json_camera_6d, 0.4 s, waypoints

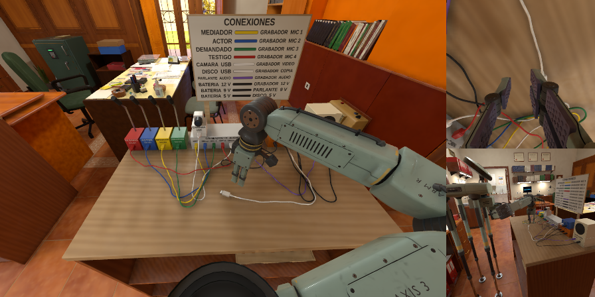R 60 94 547, -10 71 69, -51 56 -65, 28. Base. Head 0 41. Camera 505, 0 -75 -66
{"arm": {"position": [0.060, 0.094, 0.547], "rotation": [0.853, 0.418, -0.312, -0.513, 0.563, -0.648], "gripper": 0.028}, "base": [0.000, 0.000, 0.000], "head": [0.001, 0.719]}

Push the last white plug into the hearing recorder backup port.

{"arm": {"position": [0.028, 0.120, 0.532], "rotation": [0.919, 0.339, -0.202, -0.377, 0.606, -0.700], "gripper": 0.028}, "base": [0.000, 0.000, 0.000], "head": [0.001, 0.719]}
